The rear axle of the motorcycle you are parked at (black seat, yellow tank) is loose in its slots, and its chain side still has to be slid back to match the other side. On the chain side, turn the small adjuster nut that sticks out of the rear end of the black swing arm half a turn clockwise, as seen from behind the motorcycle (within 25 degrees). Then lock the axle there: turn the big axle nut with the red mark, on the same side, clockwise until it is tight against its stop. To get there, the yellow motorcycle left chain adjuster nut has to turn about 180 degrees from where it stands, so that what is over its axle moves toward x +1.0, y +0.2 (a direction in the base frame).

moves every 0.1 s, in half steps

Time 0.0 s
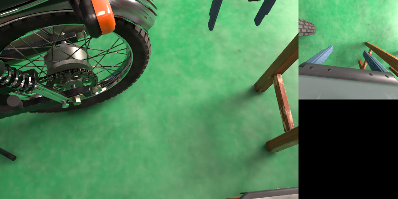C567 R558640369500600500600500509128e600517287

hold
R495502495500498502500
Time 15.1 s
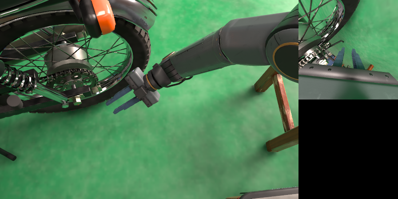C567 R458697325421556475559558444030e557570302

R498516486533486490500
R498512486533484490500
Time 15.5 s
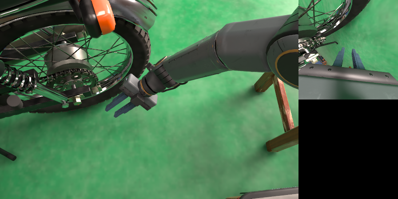C567 R457699322428567480569565467030e555566297

R496508484531482490500
R496508486531482492500
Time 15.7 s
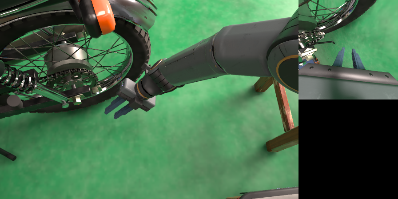C567 R457700321432571484573565480030e553564294

R496506484531482492500
R496504486531482490500
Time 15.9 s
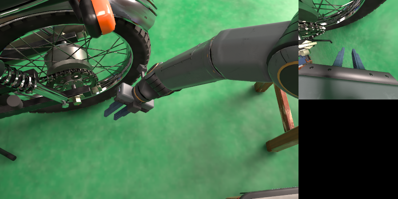C567 R456701319435575488576565493030e552562292

R494504487531482490500
R494502487531482492500
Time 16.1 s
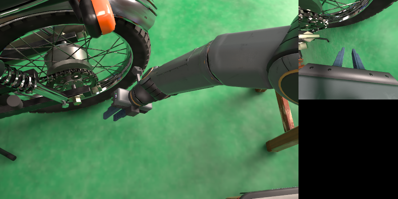C567 R455701318438578492578562505030e550560289

R494500487531482492500
R494498489531482490500
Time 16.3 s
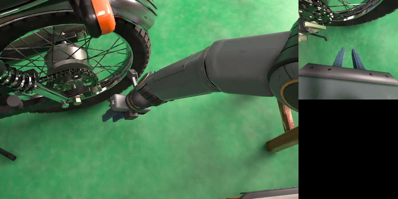C567 R455701316441581497579558518030e549559285

R492498487531482490500
R492496487531482490500
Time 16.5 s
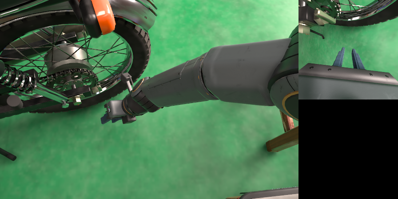C567 R454701315444583503580552530030e548557282

R492494489531482490500
R492492487529480490500
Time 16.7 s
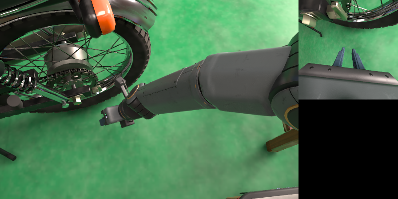C567 R453700314447584509579545542030e546556278

R492494489529482490500
R493492491531482490500
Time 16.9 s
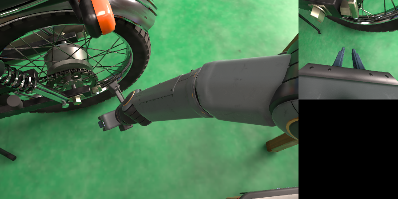C567 R452700313449585514577537552030e545555275

R490490489531482488500
R490488489529482488500
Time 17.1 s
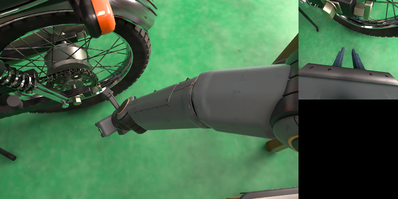C567 R451699311452585521574527561030e544554271

R491488491529482488500
R491488493531482488500
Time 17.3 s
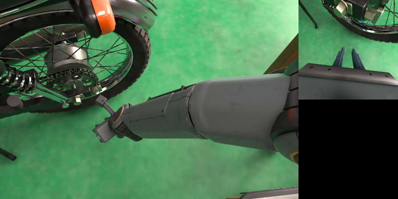C567 R450697311454585527571517568030e543553268

R491488491531482488500
R491486493528482486500
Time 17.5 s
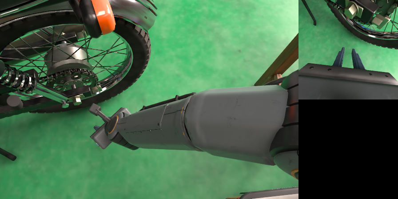C567 R449696310456583533566506575030e542553265

R491486495528482486500
R489486493530482486500
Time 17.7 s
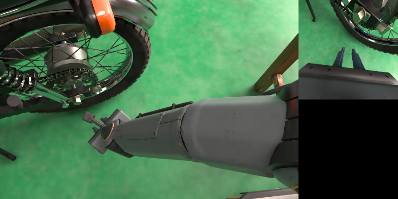C567 R448694309458582539561494579030e541553262

R489484495530482486500
R491484495528484486500
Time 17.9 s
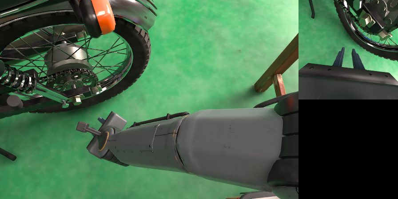C567 R447693309459579545555482582030e539553259

R492484497528484486500
R492484497530484484500
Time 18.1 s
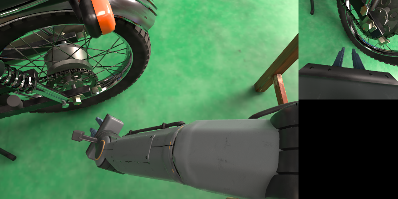C567 R446691308461577551548470582030e538554256

R490482497530484484500
R490482497528486484500
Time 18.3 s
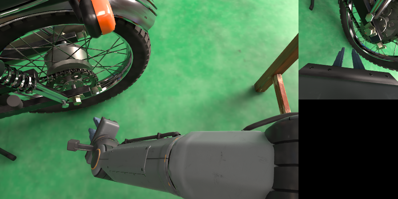C567 R445689308462573557541458581030e537555253

R494486501521490489500
hold
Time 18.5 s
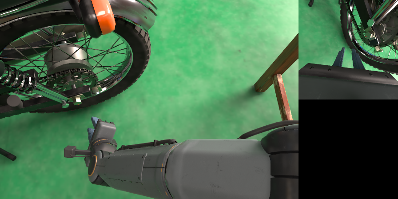C567 R445688308463570560537451579030e536556251

hold
R496494501511494492500
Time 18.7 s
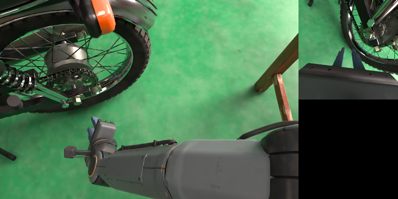C567 R445688308463570561536450579030e536556251

R492486501524488485500
R492482501530486484500
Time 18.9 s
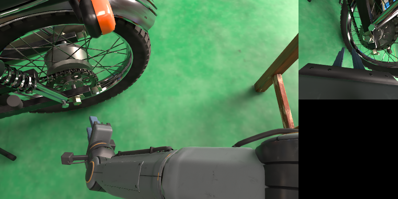C567 R444686308464566566528440575030e535557250

R490482501530486484500
R490482503530488482500
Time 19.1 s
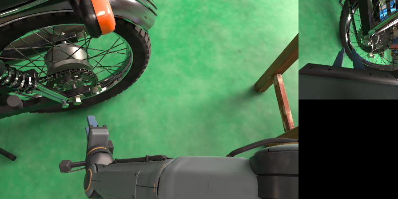C567 R443684308464560571520431569030e534559248

R492482503530488482500
R492482503530488482500
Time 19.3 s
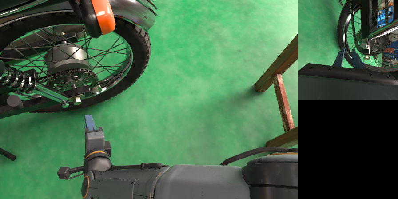C567 R442682309465555576512422562030e533561246

R493482505530490482500
R493482505532490480500
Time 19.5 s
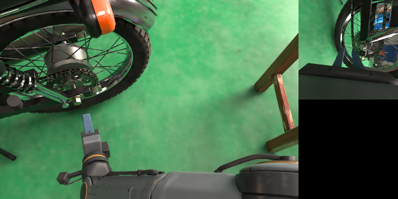C567 R441680309466549580504415553030e532563244

R493482505532490480500
R493484505530492482500
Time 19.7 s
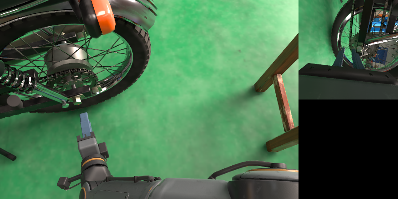C567 R440678310466542584495410543030e531566243

R493484507530494482500
R495482507532494482500
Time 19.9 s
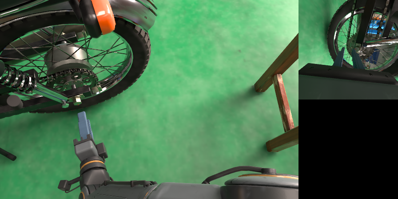C567 R439677311467534588488406532030e529569242

R495484507532494480500
R495484509532494480500
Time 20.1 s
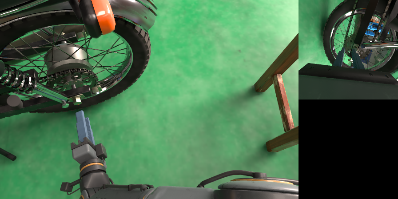C567 R439675311468527591479404521030e528573241

R495484509532496482500
R497486508532498482500
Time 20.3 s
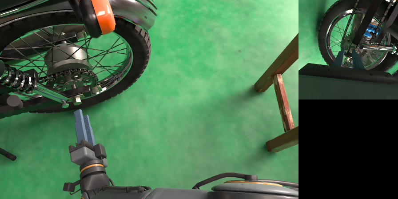C567 R438673312468518593472404509030e527577241

R497488508532498482500
R497490508528500484500
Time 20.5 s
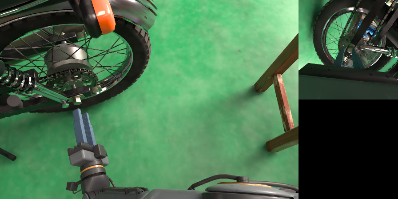C567 R438672313468510594465406498030e526581241

R497490508525500489500
R499492506519500491500
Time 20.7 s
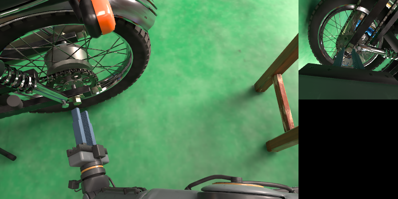C567 R438671314469503595461408490030e525585241

R501494504513502494500
hold
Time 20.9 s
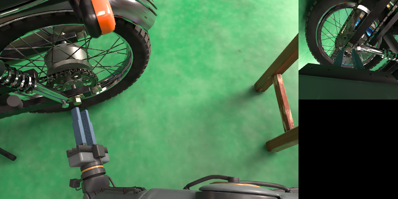C567 R438670314470500595460409487030e525588241

hold
hold
R497500508
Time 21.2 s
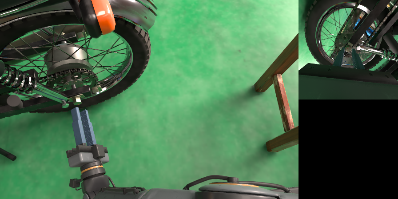C567 R438670314470500595460409487030e525588241

R494498517
R493498521
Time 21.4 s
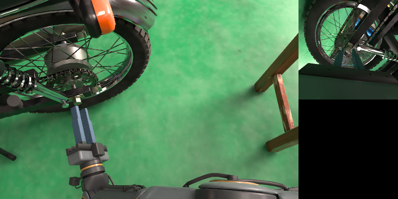C567 R437670316470500595460409487030e525589242

R491496523
R491498523
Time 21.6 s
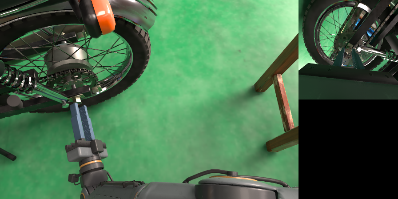C567 R436670319470500595460409487030e525589244

R493498521
R494500517
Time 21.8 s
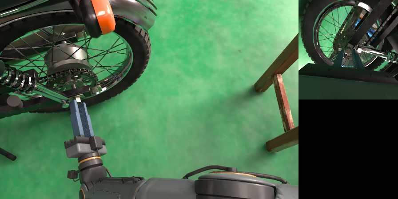C567 R435670321470500595460409487030e525590245

R498500512
R499500506
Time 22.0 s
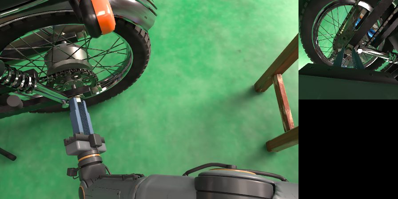C567 R435670323470500595460409487030e525591246

hold
hold
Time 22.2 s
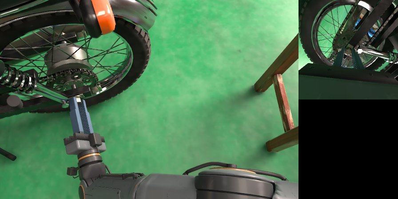C567 R435670323470500595460409487030e525591246

hold
R500500500500500500470
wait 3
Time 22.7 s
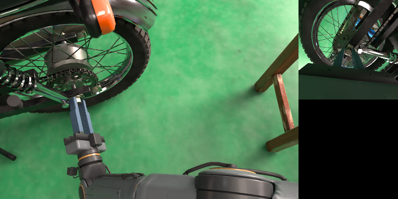C567 R435670323470500595460409487029e525591246

hold
hold
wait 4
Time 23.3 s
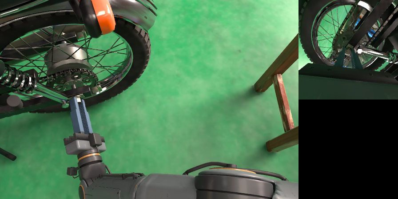C567 R435670323469499595460409487023e525591246

R502502500497500506500
R502502500494500515500
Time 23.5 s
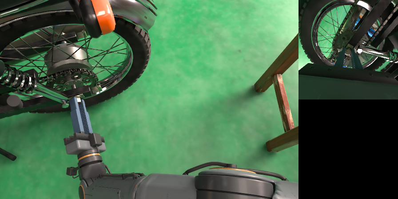C567 R435670323469499595463408488023e525591246

R502502500491500525500
R502502500488500532500
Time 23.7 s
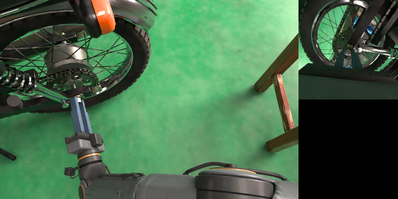C567 R435670323469500595472404491023e525591246

R500502500489500536500
R500502500489500538500
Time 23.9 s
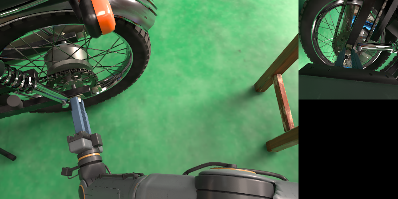C567 R435670323470500595485401495023e525590246

R500502500489500538500
R500502500489500536500
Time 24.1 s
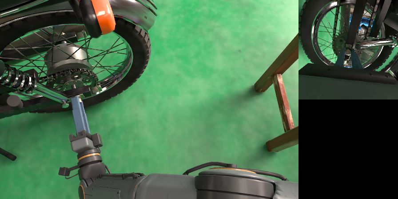C567 R435670323470500595498400499023e525590246

R500502500489500536500
R500502500489500538500
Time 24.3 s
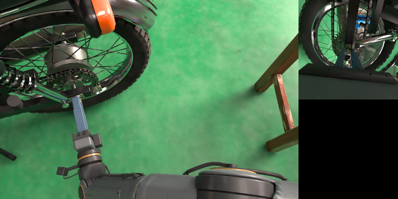C567 R435670323470500595511401503023e525590246

R500502500489500538500
R502502500489500538500
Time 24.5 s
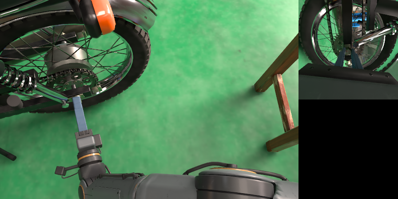C567 R435670323470500595525403508023e525590246

R502502500489500538500
R502502500489500536500
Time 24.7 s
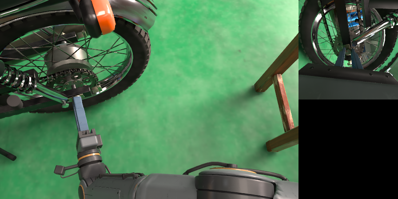C567 R435670323470500595537408512023e525590246

R502502500489500536500
R502502500489500538500
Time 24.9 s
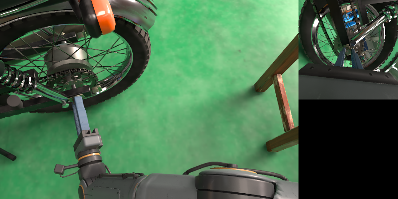C567 R435670323470500595549414516023e525590246

R500502500489500538500
R500502500489500538500
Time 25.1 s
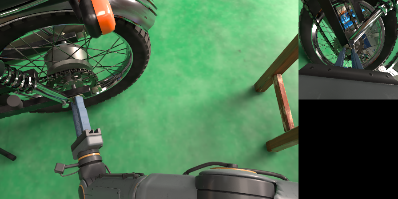C567 R435670323470500595560422519023e525590246

R500502500489500538500
R500502500489500536500
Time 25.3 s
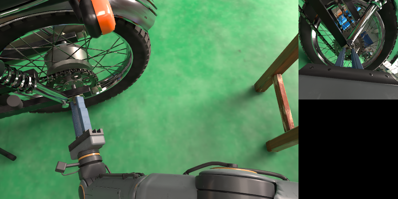C567 R435670323469500595570432522023e525590246

R500502500489500536500
R500502500489500538500
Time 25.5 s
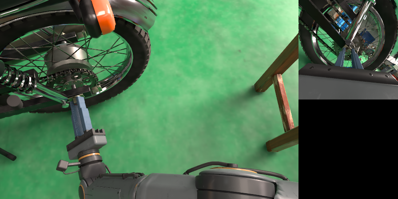C567 R435670323469500595578443525023e525590246

R500502500489500538500
R500502500489500538500
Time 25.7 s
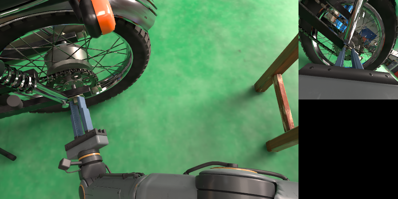C567 R435670323469500595584454527024e525590246

R500502500489500538500
R500500500503500492500
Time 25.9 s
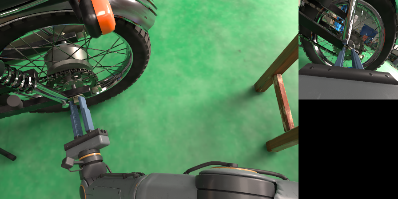C567 R435670323469500595588462529025e525590246

hold
hold
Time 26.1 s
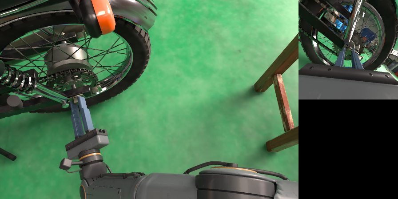C567 R435670323469500595584452527023e525590246

hold
hold
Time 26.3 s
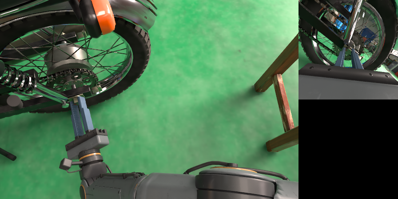C567 R435670323469500595584452527023e525590246

R498496500499500504500
R498498500497500508500
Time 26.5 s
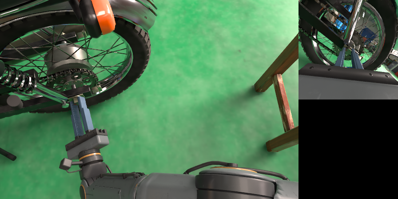C567 R435670323469500595584452527024e525590246

R498498498497500510500
R498498498495500511500
